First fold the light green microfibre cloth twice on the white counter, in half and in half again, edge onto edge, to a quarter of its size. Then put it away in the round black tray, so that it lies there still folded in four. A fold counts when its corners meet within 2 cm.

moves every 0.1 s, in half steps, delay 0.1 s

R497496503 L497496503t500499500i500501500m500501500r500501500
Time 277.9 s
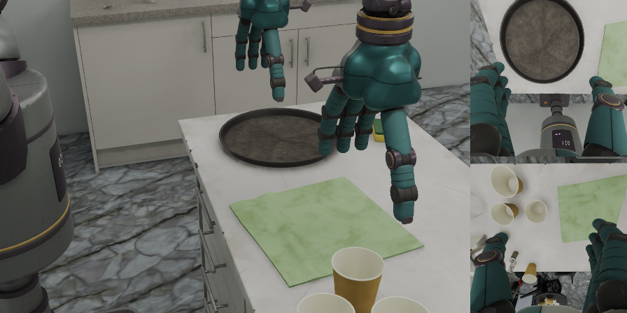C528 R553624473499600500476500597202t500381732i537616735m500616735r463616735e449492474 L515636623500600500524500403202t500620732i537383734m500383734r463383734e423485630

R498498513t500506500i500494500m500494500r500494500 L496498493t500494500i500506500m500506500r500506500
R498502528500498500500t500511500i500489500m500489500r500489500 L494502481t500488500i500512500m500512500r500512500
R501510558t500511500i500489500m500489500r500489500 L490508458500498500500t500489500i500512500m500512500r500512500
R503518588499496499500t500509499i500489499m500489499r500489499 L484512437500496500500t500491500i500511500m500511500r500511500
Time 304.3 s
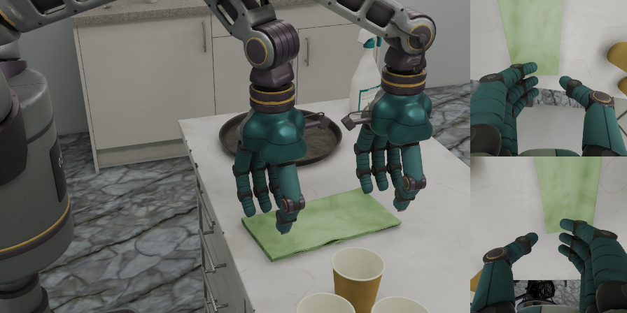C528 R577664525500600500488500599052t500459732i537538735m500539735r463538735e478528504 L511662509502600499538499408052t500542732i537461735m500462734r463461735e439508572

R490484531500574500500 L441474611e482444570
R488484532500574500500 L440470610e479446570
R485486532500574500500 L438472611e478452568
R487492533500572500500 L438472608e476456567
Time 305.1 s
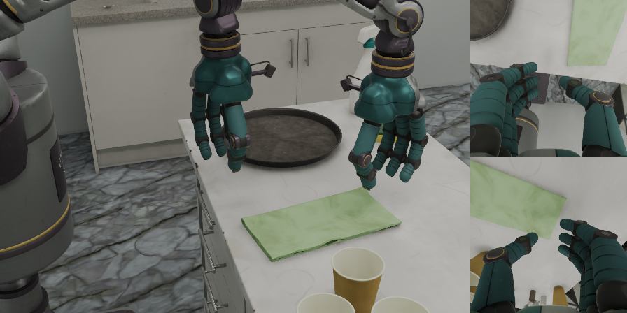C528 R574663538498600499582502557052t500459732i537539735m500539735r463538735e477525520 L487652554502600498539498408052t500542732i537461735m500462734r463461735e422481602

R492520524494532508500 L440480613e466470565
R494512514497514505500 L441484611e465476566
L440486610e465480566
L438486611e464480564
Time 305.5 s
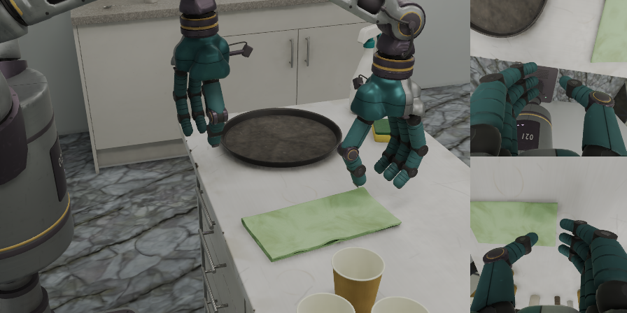C528 R573667542493600497592508538052t500459732i537539735m500539735r463539735e478532525 L477649573502600498538498408052t500542732i537461735m500462734r463461735e415475613

L438486611e462482563
L440488613e459486563
L440490613
R499496501 L440490613
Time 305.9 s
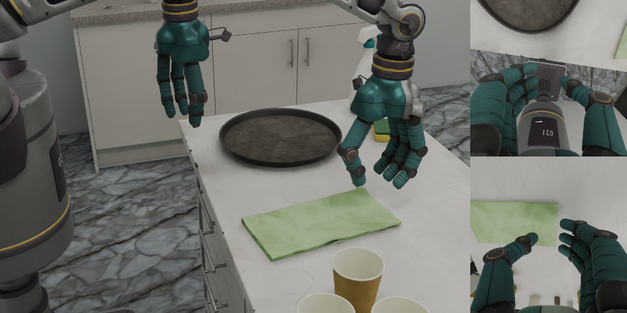C528 R573667542493600497592507539052t500459732i537539735m500539735r463539735e478532525 L463646599502600499538498408052t500542732i537461735m500462734r463461735e400468630

L440488610
L440488610
L440488610
L440490610
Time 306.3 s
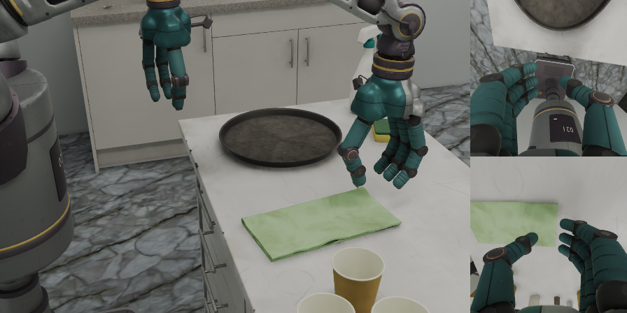C528 R573666542493600497592507539052t500459732i537539735m500539735r463539735e478532525 L451644621502600498538498408052t500542732i537461735m500462734r463461735e386465642

L440490610
L443488607
L445488600
L457490578
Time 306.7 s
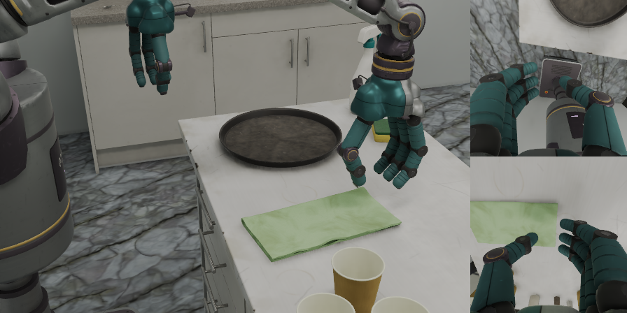C528 R573666542493600497592507539052t500459732i537539735m500539735r463539735e478532525 L439642643502600498538498408052t500542732i537461735m500462734r463461735e372463651

L470494551
L487496525
R497498497
hold
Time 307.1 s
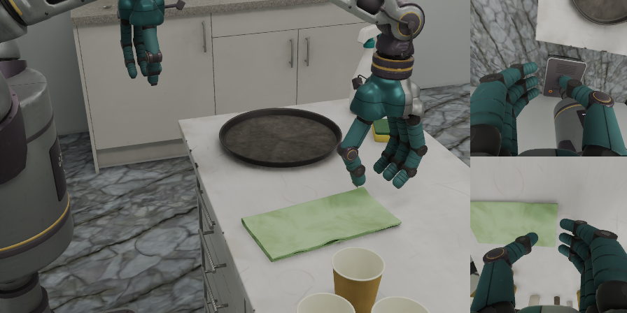C528 R573666542493600497592507539052t500459732i537539735m500539735r463539735e478532525 L434642653501600499539498408052t500542732i537461735m500462734r463461735e369463652

hold
hold
hold
R499496496
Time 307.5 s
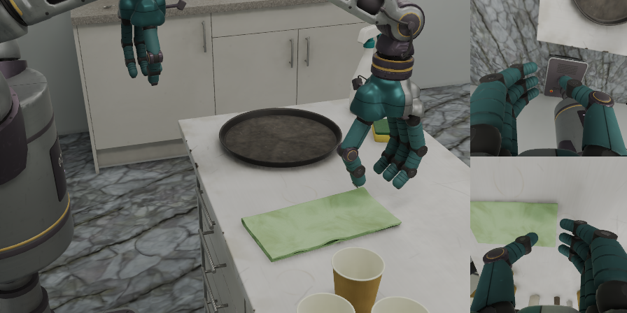C528 R573666542493600497592507539052t500459732i537539735m500539735r463539735e478531525 L434642653500600500539500408052t500542732i537461735m500462734r463461735e369463652

L497498497
hold
R497498497
L499496499
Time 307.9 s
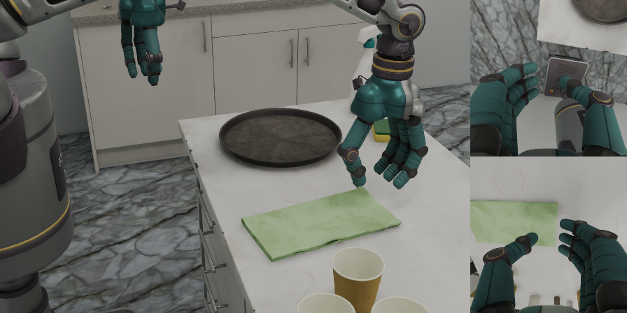C528 R573667542493600497592507539052t500459732i537539735m500539735r463539735e478532524 L434642653500600500539500408052t500542732i537461735m500462734r463461735e369463652

hold
R497500500
R497514497500502500500
R496530496
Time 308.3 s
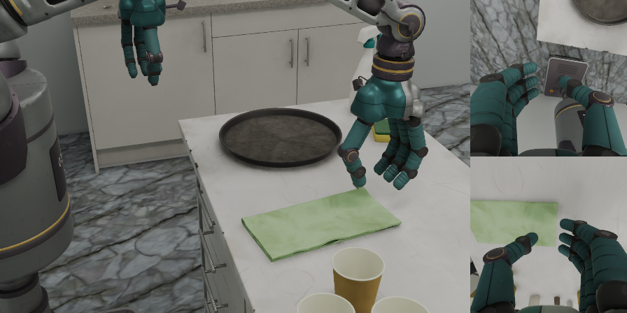C528 R573668542493600497592507539052t500459732i537539735m500539735r463539735e479532524 L434642653500600500539500408052t500542732i537461735m500462734r463461735e369463652

R496548493
R495556494
R495558494501502499500
R496550496
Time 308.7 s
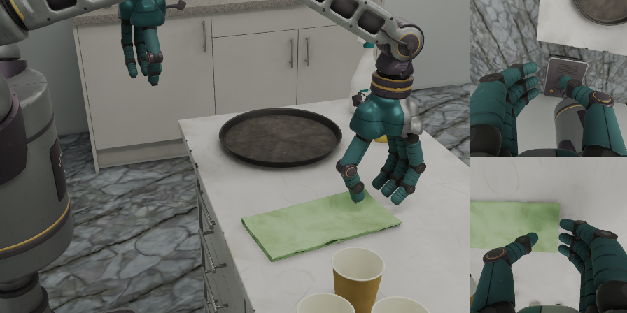C528 R572678541493600497592508538052t500459732i537539735m500539735r463539735e480538524 L435642653500600500539500408052t500542732i537461735m500462734r463461735e369463652

R497536497
R497522500
R496512498
R496508498i500502501r500502501
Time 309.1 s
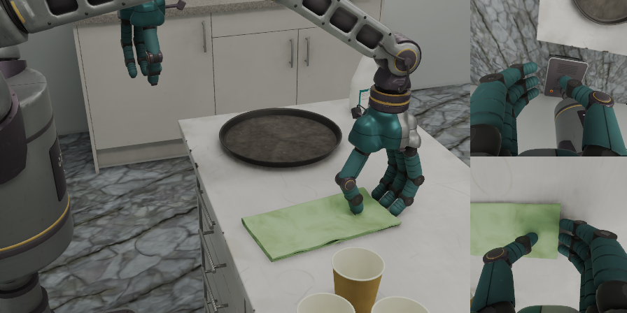C528 R572684540494600498593507537051t500458732i537537734m500537734r463537734e482542524 L434642653500600500539500408052t500542732i537461735m500462734r463461735e370463652

R496504498m500502501
R497502500r500503501
Ri500503501
Rm500503501
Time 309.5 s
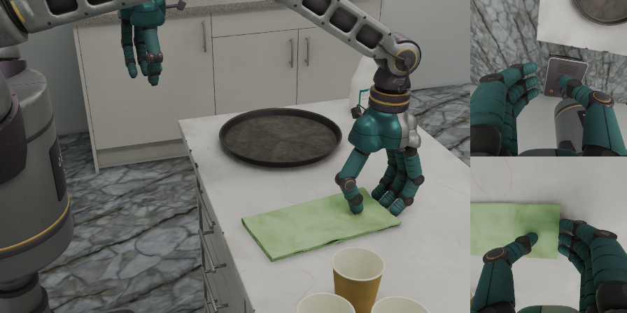C528 R572684540494600498592507537051t500458732i537538734m500538734r463538734e481542524 L434642653500600500539500408052t500542732i537461735m500462734r463461735e370463652

Rr500503501
hold
R496502498t500504500i500497500m500497500r500497500
R493502498t500505500i500496500m500496500r500496500
R492502497i500495500
R489500497t500505500i500495500m500496500r500496500
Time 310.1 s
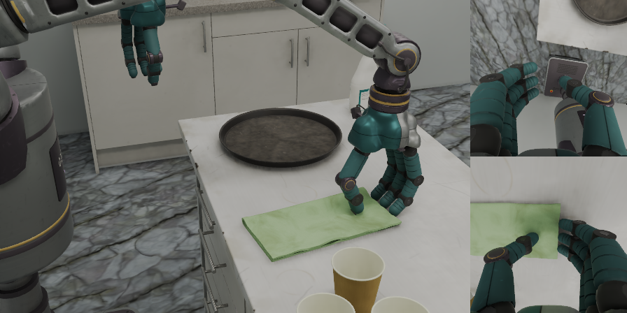C528 R572684540494600498592507537045t500461732i537534734m500535734r463535734e481541524 L434642653500600500539500408052t500542732i537461735m500462734r463461735e370463652

R489500497t500505500i500496500m500496500r500496500
R489500497t500505500i500495500m500496500r500496500
R489500497t500505500i500495500m500496500r500496500
R489500497t500504500m500496500r500496500
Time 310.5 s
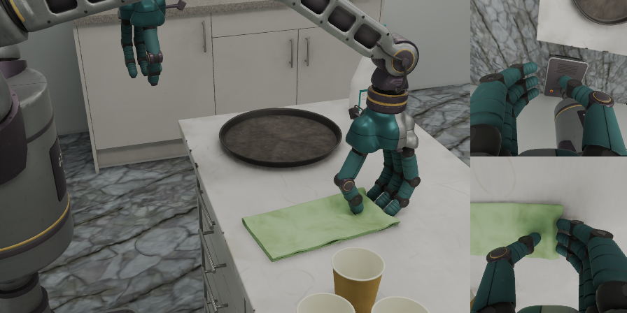C528 R570684540493600497592507537035t500467731i537529734m500530734r463530734e481540524 L434642653500600500539500408052t500542732i537461735m500462734r463461735e369463652

R489500497t500504500i500495500m500496500r500496500
R489500497t500504500i500495500m500496500r500496500
R489500497t500503501i500495500m500496500r500496500
R489500497t500503501i500495500m500496500r500496500
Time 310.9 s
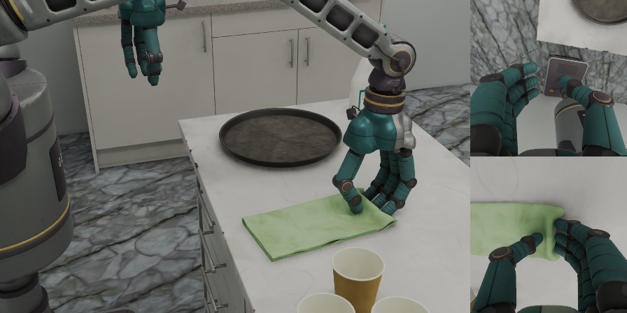C528 R569684539493600497592507537025t500473731i537524734m500526734r463526734e480538523 L434642653500600500539500408052t500542732i537461735m500462734r463461735e369463652

R488500495t500503501i500495500m500496500r500496500
R488502495t500503501i500495500m500496500r500496500
R489502497t500503501i500495500m500496500r500496500
R489500497t500503501i500495500m500496500r500496500
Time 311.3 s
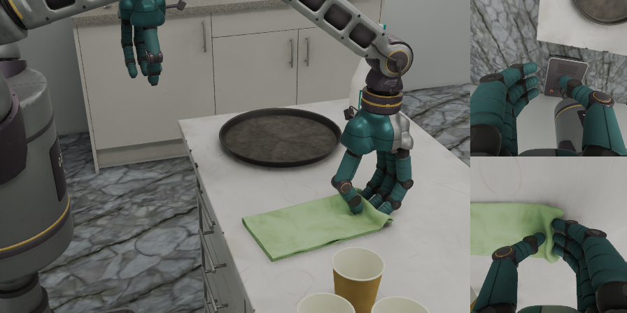C528 R567684538493600497592507538015t500478731i537518735m500521734r463521734e480536523 L434642653500600500539500408052t500542732i537461735m500462734r463461735e369463652

R490502495t500503501i500495500m500496500r500496500
Rt500503501i500495500m500495500r500496500
Rt500503501i500495500m500495500r500496500
R496502498t500504501i500494500m500495500r500495500
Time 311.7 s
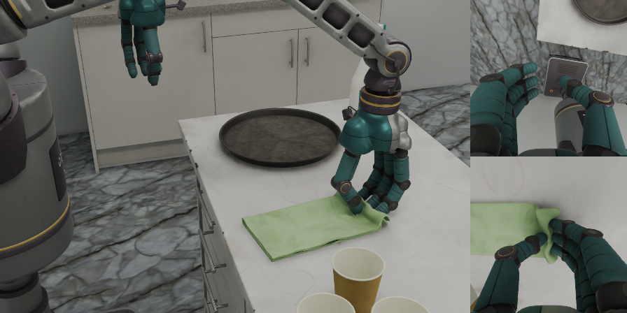C528 R567683538493600497592507537008t500482732i537513735m500518735r463517734e480535523 L434642653500600500539500408052t500542732i537461735m500462734r463461735e369463652

Rt500499500i500494499m500494499r500495500
Rt500499500i500494500m500497499r500495500
Rm500498499r500495500
Ri500497500r500495500
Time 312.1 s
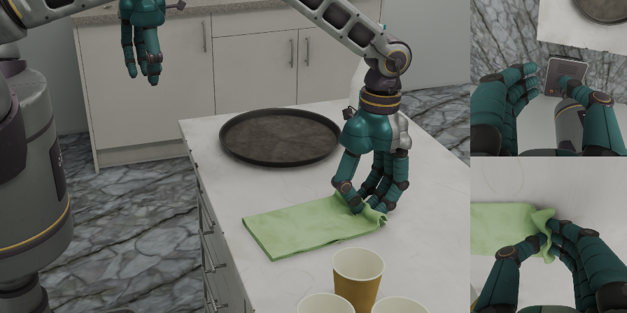C528 R567683538493600497592507537008t500481732i537507735m500517735r463512735e480535523 L434642653500600500539500408052t500542732i537461735m500462734r463461735e370463652

Rr500494500
Rr500494500
Rt500504499i500497499m500496499r500499499
Rt500507497i500495498m500494498r500498498
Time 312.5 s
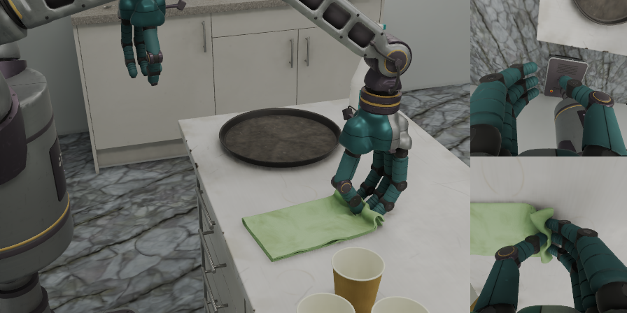C528 R567683538493600497592507537008t500482732i537506735m500517735r463507735e480535523 L434642653500600500539500408052t500542732i537461735m500462734r463461735e370463652

Rt500510496i500494497m500493497r500497497
hold
Rr500498499
hold
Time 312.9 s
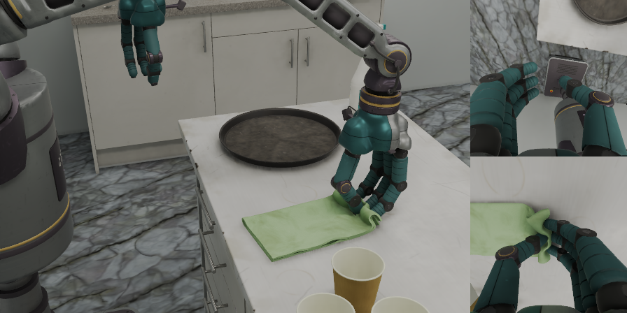C528 R567684538493600497592507537006t500483731i537502733m500517735r463506733e480535523 L434642653500600500539500408052t500542732i537461735m500462734r463461735e370463652

R499496499
R496486498m500493498
R490474495
R479448492i500499500
R468422488
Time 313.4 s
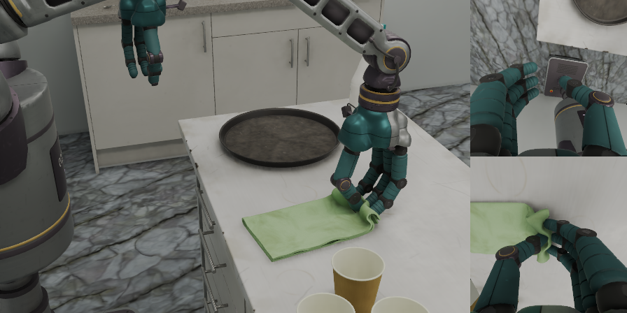C528 R566681537493600497592507537005t500484731i537501733m500517735r463506733e479533522 L435642653500600500539500408052t500542732i537461735m500462734r463461735e369463652

R457406485
R446410481
R431428473500498500500
R420448467501496499500
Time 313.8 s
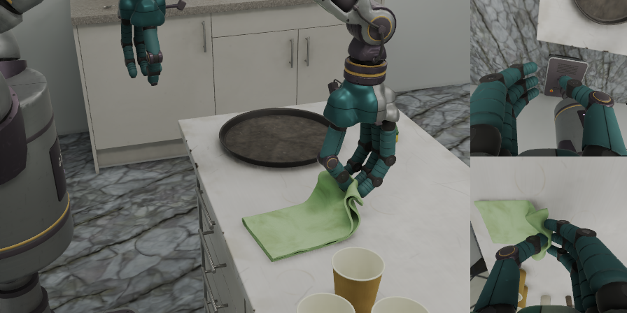C528 R555662533496600498592504538005t500484731i537502733m500517735r463506733e469509517 L434642653500600500539500408052t500542732i537461735m500462734r463461735e370463652

R411484464501496499500
R411518464501496499500
R414546467501494499500
R421558468
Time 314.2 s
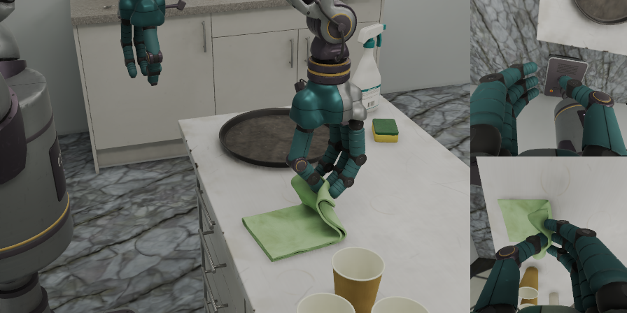C528 R537665526501600499591500541005t500484731i537501733m500517735r463506733e460497510 L434642653500600500539500408052t500542732i537461735m500462734r463461735e370463652

R427560472501498501500
R431556473
R445540477
R461522484
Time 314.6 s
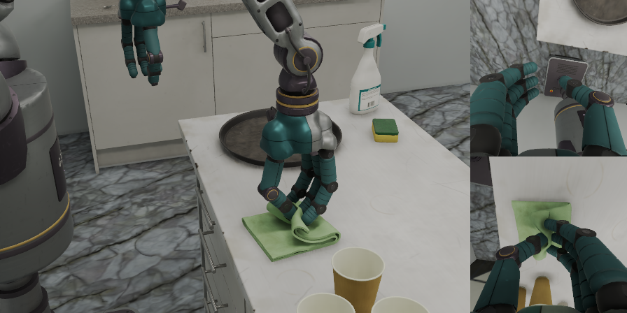C528 R524677521501600500591499542005t500484731i537501733m500517735r463505733e460497508 L434642652500600500539500408052t500542732i537461735m500462734r463461735e370463652

R481506493
hold
R497498500
hold
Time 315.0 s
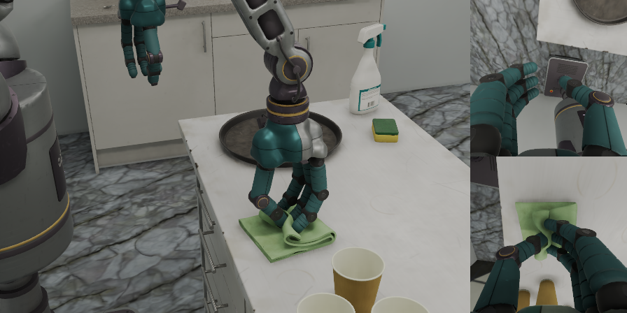C528 R521678520500600500591500542005t500484731i537501733m500517735r463505733e461497507 L434642653500600500539500408052t500542732i537461735m500462734r463461735e370463652

hold
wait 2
R499498501
hold
hold
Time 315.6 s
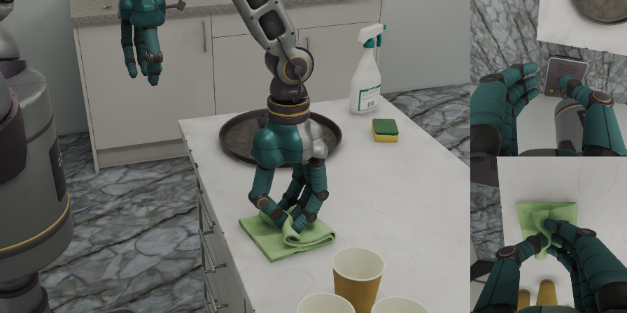C528 R521678520500600500591500542005t500484731i537501733m500517735r463505733e461497508 L434642652500600500539500408052t500542732i537461735m500462734r463461735e370463652

hold
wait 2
R496496498500502500500
R495496497500506500500
R492496497500508500500
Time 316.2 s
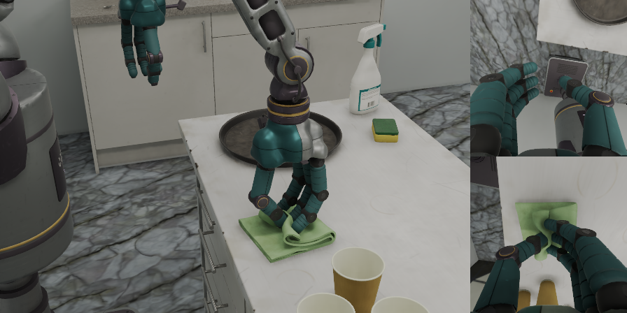C528 R521678520500600500591500540005t500484731i537501733m500517735r463505733e461497508 L434642653500600500539500408052t500542732i537461735m500462734r463461735e370463652

R492498497500508500500
R493498498
hold
hold
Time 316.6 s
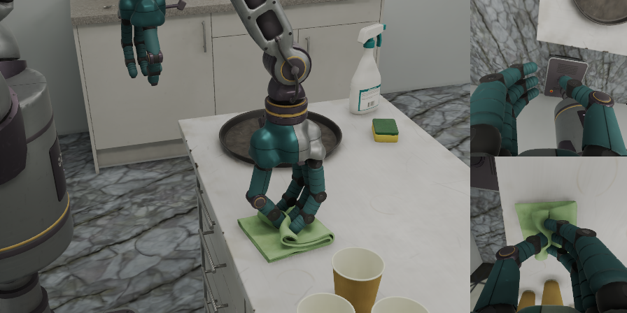C528 R520678520500600500593500537005t500484731i537501733m500517735r463505733e460496508 L434642653500600500539500408052t500542732i537461735m500462734r463461735e370463652

hold
Rt500504498i500503500m500495498r500502500
Rt500492500i500517502m500506499r500515502
Rt500478501i500525501m500517499r500529502
Rt500475501i500532501m500518500r500523501
Rt500480501m500517500r500519500
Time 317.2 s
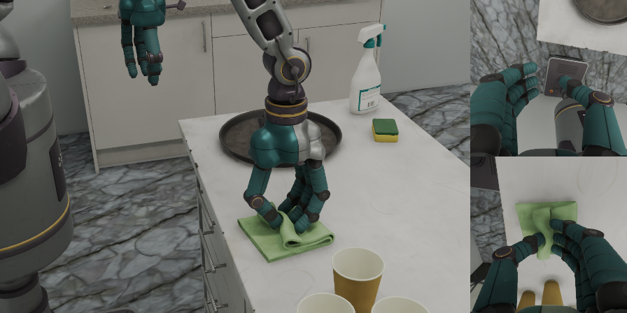C528 R520678520500600500593500537027t500472732i537520734m500527734r463525735e460497508 L434642652500600500539500408052t500542732i537461735m500462734r463461735e370463652

Ri500515500r500511500
Rt500496500i500507500
hold
hold
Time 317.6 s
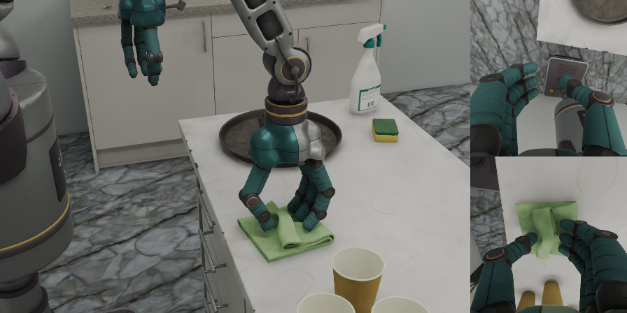C528 R520678520500600500593500537054t500458732i537540734m500540734r463539735e460497508 L434642653500600500539500408052t500542732i537461735m500462734r463461735e370463652

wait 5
R493496495
R483496493
R465494485
R448490477
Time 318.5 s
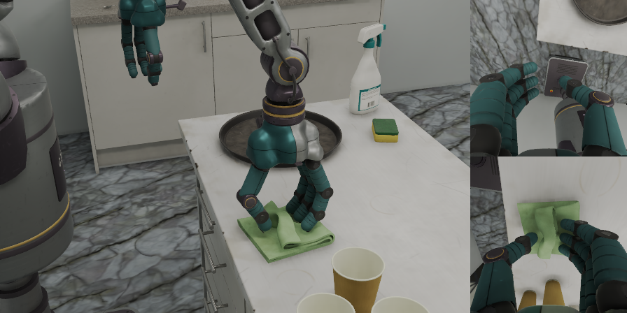C528 R517678518500600500593500537054t500458732i537540734m500540734r463539735e459495507 L435642653500600500539500408052t500542732i537461735m500462734r463461735e370463652

R437482471
R434468471
R448452477
R470436487
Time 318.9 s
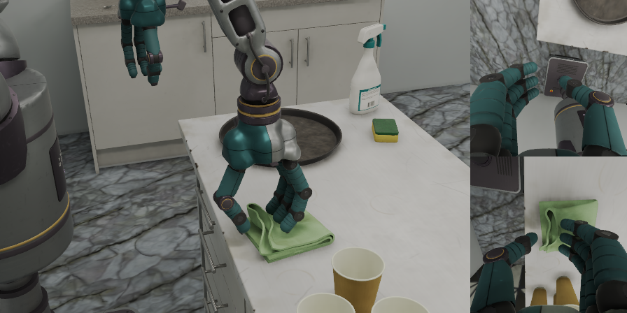C528 R505672513501600500593499537054t500458732i537540734m500540734r463539735e451486503 L434642652500600500539500408052t500542732i537461735m500462734r463461735e370463652

R504438502497500505500
R540456515495500510500
R566478527495498512500
R576492531495496512500
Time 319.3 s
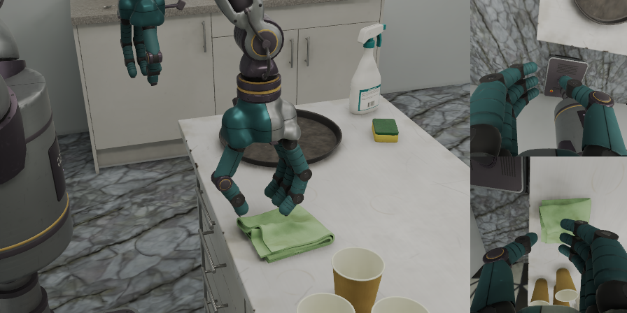C528 R510663515497600499593503538054t500458732i537540734m500540734r463539735e449484504 L434642653500600500539500408052t500542732i537461735m500462734r463461735e370463652

R577498533497498511500
R575500533495498510500
R573500528495498507500
R571500528497496505500
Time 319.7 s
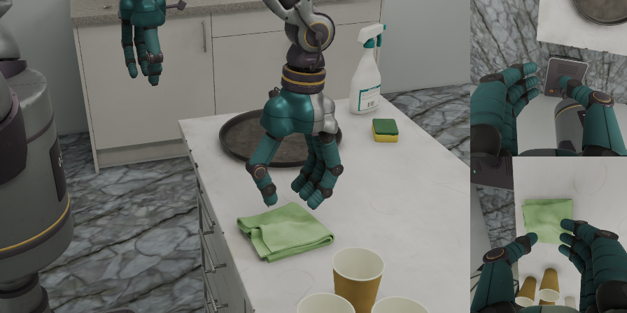C528 R526663521488599495591513539054t500458732i537540734m500540734r463540735e459496511 L434642652500600500539500408052t500542732i537461735m500462734r463461735e370463652

R558498523498498504500
R542498517499498501500
R522498510
R507498505
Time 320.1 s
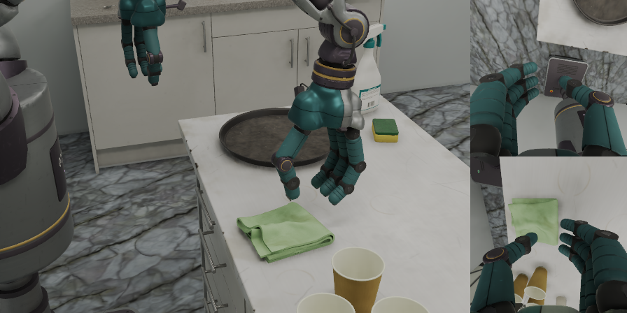C528 R535663525484599493590517540054t500458732i537540734m500540734r463540735e465503515 L435642653500600500539500408052t500542732i537461735m500462734r463461735e369463652

hold
hold
hold
R495498497501492499500t500506500i500495500m500495500r500494500
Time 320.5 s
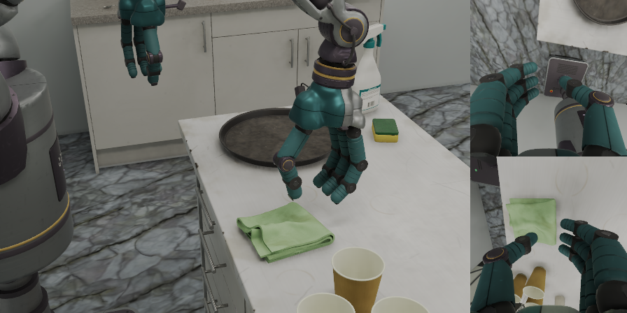C528 R535664525486599494590516540054t500458732i537540734m500540734r463540735e465503515 L434642653500600500539500408052t500542732i537461735m500462734r463461735e369463652

R489496494501482499500t500512500i500489500m500489500r500488500
R479496492504468496500t500513500i500488500m500489500r500487500
R472494490507458493500t500513500i500488500m500488500r500487500
R468494485507450493500t500513500i500488500m500488500r500487500
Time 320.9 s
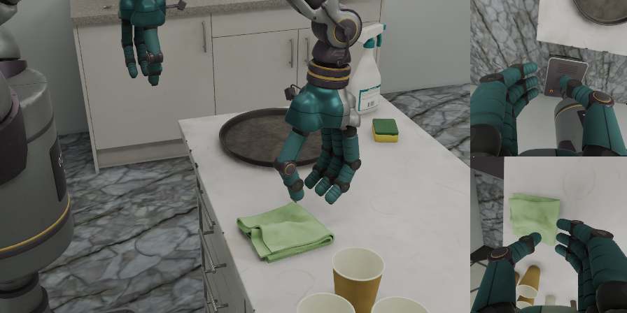C528 R532664524490599494580512559030t500470732i537528735m500529734r463526735e462499511 L435642653500600500539500408052t500542732i537461735m500462734r463461735e370463652

R468494485507446493500t500511500i500488500m500488500r500494500
R468496485507446493500t500506500i500495500m500495500r500494500
R468496485507446493500t500504500i500496500m500495500
R468498485509446495500t500503499i500499500m500499500r500497499
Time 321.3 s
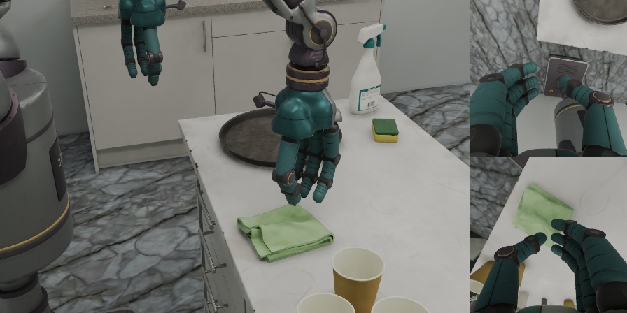C528 R526663521497600496551505586010t500480732i537518735m500519735r463518735e457493502 L434642653500600500539500408052t500542732i537461735m500462734r463461735e370463652

R467498484507446496500t500501500i500498500m500498500
R464502484509446498500m500498500r500499500
R464502484507446499500
R464504481507446502500m500499500
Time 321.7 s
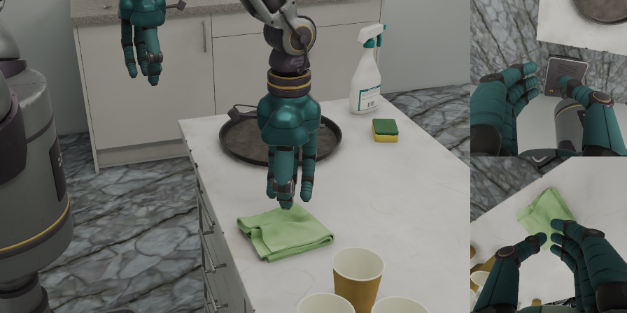C528 R520664518500600501513499599007t500481732i537516735m500516735r463516735e453490491 L434642652500600500539500408052t500542732i537461735m500462734r463461735e370463652

R464506484507446502500
R466508482508448503500
R470510484507448502500
R471514486507456502500
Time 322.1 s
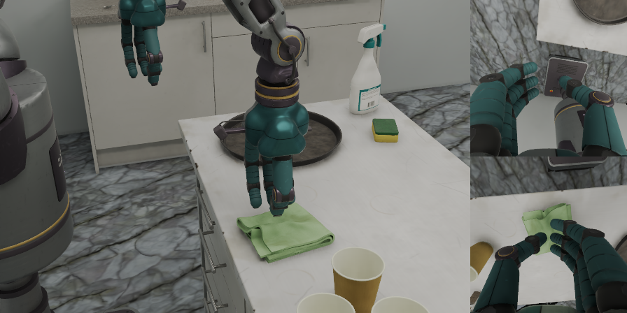C528 R513666515498600505473494596007t500481732i537516735m500516735r463516735e451492480 L434642652500600500539500408052t500542732i537461735m500462734r463461735e370463652

R471522488507466502500
R481524490504482502500
R489522497
R496512501500500500500
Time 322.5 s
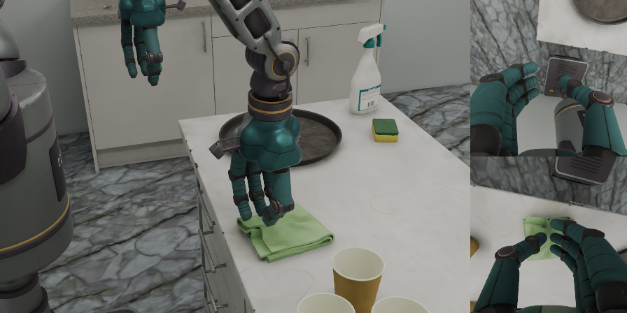C528 R509671514496600508458491590007t500481732i537516735m500516735r463516735e452495476 L434642652500600500539500408052t500542732i537461735m500462734r463461735e370463652

R497504500
hold
hold
R500498503t500498500i500502500m500503500r500503500
R502500506t500495500i500505500m500505500r500505500
